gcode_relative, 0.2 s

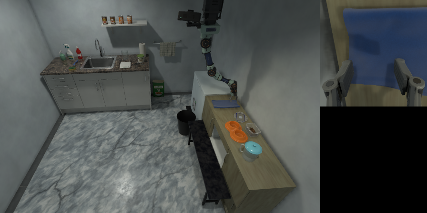R -419 166 62, -21 7 -97, 98 2 -21, 60. Base. Camera 598 1837 1395, -4 -77 -64, -100 6 -1

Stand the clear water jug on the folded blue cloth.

G91 G1 X0.2 Y0.1 Z22.8
